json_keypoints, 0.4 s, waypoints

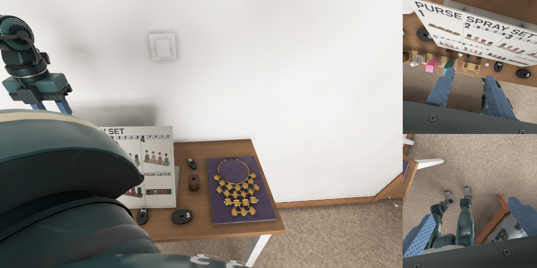R 373 -242 463, 0 0 -100, 0 -100 0, 110. L 140 600 359, -1 0 -100, 70 -71 -1, 45. Base. Head 42 42. Camera 92 56 671, 55 50 -67, 67 -74 0
{"right": {"points": [373.1, -242.1, 582.8, 373.1, -177.1, 462.8, 373.1, -307.1, 462.8]}, "left": {"points": [141.4, 600.1, 479.4, 162.4, 576.8, 359.0, 116.7, 623.5, 359.7]}, "base": [0.0, 0.0, 0.000], "head": [0.733, 0.733]}

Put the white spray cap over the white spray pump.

{"right": {"points": [373.1, -242.0, 582.8, 373.0, -177.0, 462.8, 373.1, -307.0, 462.8]}, "left": {"points": [141.3, 600.2, 479.1, 162.4, 576.9, 358.8, 116.7, 623.6, 359.5]}, "base": [-3.5, 17.0, -0.075], "head": [0.732, 0.733]}
